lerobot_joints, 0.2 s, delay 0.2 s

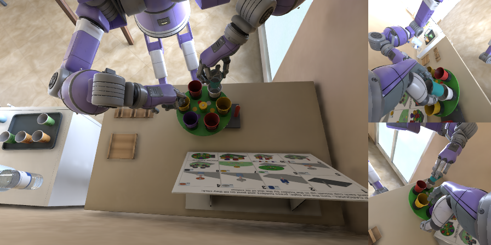R joints 108 34 -52 99 104 -91 -36, 479 -49 163, 0 0 -100, -17 99 0, 60, tips 15 9 124, 24 84 126, 6 84 125, -10 40 66. L joints -33 115 83 127 114 -56 -35, 427 119 178, 25 0 -97, 0 100 0, 38, tips 15 -19 124, 24 -71 125, 7 -72 125, -10 -41 62. Torso joints 311. Camera 782 16 721, -39 -4 -92, 20 97 -13
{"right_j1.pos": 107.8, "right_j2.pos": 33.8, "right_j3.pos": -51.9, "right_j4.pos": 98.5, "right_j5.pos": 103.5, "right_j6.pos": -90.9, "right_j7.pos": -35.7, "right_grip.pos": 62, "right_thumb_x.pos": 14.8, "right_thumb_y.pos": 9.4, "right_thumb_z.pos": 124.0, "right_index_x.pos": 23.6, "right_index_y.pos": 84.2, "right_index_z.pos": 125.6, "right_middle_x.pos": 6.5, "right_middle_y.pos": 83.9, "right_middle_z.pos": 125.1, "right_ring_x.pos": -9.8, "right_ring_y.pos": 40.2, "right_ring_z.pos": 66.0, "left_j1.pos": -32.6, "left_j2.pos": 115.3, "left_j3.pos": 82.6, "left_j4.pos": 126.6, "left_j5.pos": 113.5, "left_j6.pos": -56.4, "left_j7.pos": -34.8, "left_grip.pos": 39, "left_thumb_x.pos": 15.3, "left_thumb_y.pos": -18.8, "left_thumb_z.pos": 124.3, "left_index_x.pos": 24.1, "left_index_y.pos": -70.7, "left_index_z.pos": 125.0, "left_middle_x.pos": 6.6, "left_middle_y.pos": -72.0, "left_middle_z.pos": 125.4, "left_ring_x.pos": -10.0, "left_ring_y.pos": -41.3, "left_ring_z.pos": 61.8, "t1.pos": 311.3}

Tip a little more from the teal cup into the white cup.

{"right_j1.pos": 107.8, "right_j2.pos": 33.7, "right_j3.pos": -52.0, "right_j4.pos": 98.5, "right_j5.pos": 103.5, "right_j6.pos": -90.9, "right_j7.pos": -35.7, "right_grip.pos": 62, "right_thumb_x.pos": 14.9, "right_thumb_y.pos": 10.1, "right_thumb_z.pos": 124.0, "right_index_x.pos": 23.6, "right_index_y.pos": 84.3, "right_index_z.pos": 125.6, "right_middle_x.pos": 6.4, "right_middle_y.pos": 84.1, "right_middle_z.pos": 125.1, "right_ring_x.pos": -9.8, "right_ring_y.pos": 40.2, "right_ring_z.pos": 66.1, "left_j1.pos": -32.6, "left_j2.pos": 118.1, "left_j3.pos": 81.9, "left_j4.pos": 123.7, "left_j5.pos": 117.9, "left_j6.pos": -59.9, "left_j7.pos": -34.0, "left_grip.pos": 24, "left_thumb_x.pos": 14.8, "left_thumb_y.pos": -21.5, "left_thumb_z.pos": 123.5, "left_index_x.pos": 23.9, "left_index_y.pos": -69.6, "left_index_z.pos": 124.8, "left_middle_x.pos": 6.6, "left_middle_y.pos": -70.5, "left_middle_z.pos": 124.8, "left_ring_x.pos": -10.0, "left_ring_y.pos": -41.3, "left_ring_z.pos": 61.7, "t1.pos": 311.3}
